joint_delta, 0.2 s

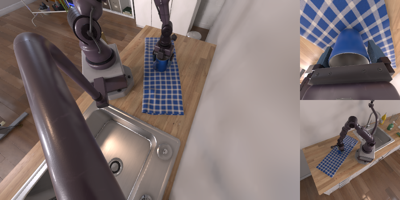R joints -16 41 -13 125 31 17 -69, 316 20 62, 0 0 -100, 71 -71 0, 89. Camera 90 -421 506, 14 42 -90, 95 -31 0

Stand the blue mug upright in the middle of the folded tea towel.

R500500500500500500500504
